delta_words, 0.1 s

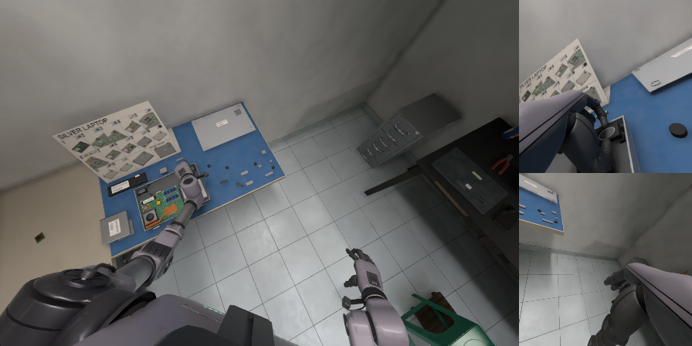R 335 733 -96, 0 100 0, 32 0 95, 96, tips 15 -12 123, 26 105 124, 5 106 125, -16 106 122, -40 102 103. L -385 886 366, -14 94 31, 61 33 -72, 10, tips 14 -29 108, 22 -61 110, 5 -45 63, -12 -43 56, -28 -40 51. Base. Head 19 69. Camera 1709, 0 93 36, 100 0 0

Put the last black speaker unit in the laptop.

R right 0 L right 1 down 1 near 1 tipaway 0 open 2t500502500i500500500m500500500r500500500l500500500 B500500500
